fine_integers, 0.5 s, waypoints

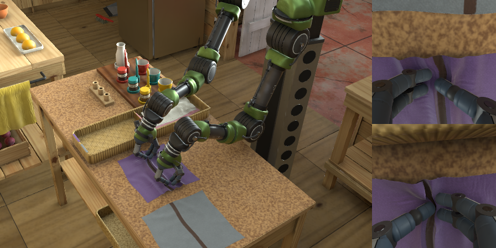R 627 204 13, -2 -1 -100, -97 -26 2, 1, tips 0 -7 140, 12 11 143, -12 10 143. L 590 367 13, -2 -1 -100, 100 7 -2, 5, tips 0 9 140, 12 -11 143, -12 -14 144. Base. Camera 986 1447 1183, -31 -73 -61, -93 36 3
62741,20361,1277,24751,-19059,-184,62,0,-734,13952,1151,1052,14257,-1152,1025,14273,58995,36676,1341,-21382,-22880,353,505,0,933,14040,1151,-1132,14306,-1152,-1432,14357,0,0,0

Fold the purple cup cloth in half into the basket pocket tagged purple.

62774,20325,1127,24743,-19041,-199,282,0,-1001,14290,1152,1082,14475,-1151,1080,14486,59082,36669,1113,-21377,-22887,324,31,0,691,14077,1151,-832,14350,-1151,-1039,14377,-11,-1,0
